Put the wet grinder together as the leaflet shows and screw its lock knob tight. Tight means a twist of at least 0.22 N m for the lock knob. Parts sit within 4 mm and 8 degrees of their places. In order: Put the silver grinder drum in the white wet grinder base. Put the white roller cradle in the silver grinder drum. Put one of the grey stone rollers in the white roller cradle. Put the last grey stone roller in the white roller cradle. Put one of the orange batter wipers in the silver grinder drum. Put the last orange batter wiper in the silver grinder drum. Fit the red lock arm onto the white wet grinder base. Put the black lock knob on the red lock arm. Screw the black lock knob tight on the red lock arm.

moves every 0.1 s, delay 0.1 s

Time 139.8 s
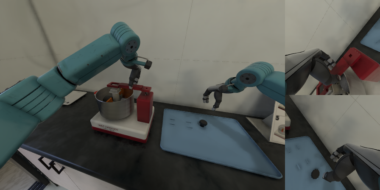C530 R593575355500600500497500600053t516513625i521581626m505580625e627547269 L492548359480598509473503404026t515479624i521438625m504437626e438533298 E500529

hold
L500501500
L500504500
L500506500500499500500
L500506499
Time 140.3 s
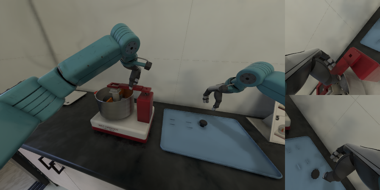C530 R593575355500600500497500600053t516513625i521581626m505580625e627547269 L492550359480598508473503404026t515479624i521438625m504437626e438533298 E500529

L500506499
L500506499
L501507500e497500500
L500506500
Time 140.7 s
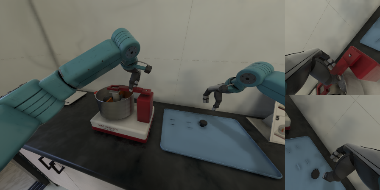C530 R593575355500600500497500600053t516513625i521581626m505580625e627547269 L492552359480598508474503403026t515479624i521438625m504437626e437535299 E500529

L500505499
L500505499
L500506500
L500506500
